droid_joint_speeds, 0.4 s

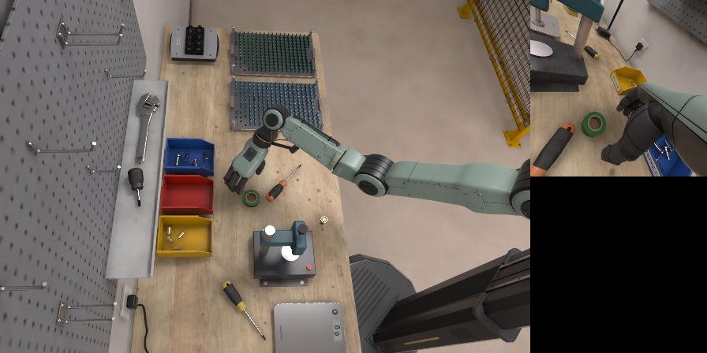R joints -9 41 53 37 -88 -80, 692 220 88, 0 0 -100, 0 100 0, 82, tips 19 5 149, 27 107 150, 5 107 150, -16 108 145. Torso joints 796. Camera 325 700 1293, 25 -39 -89, -73 -68 10

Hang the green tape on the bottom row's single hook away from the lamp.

[-0.03, -0.10, 0.10, 0.00, 0.02, 0.02, 0.28, 0.000, 0.000, 0.000, 0.000, 0.000, 0.000, 0.000, 0.000, 0.000, 0.000, 0.000, 0.000, 0.000]
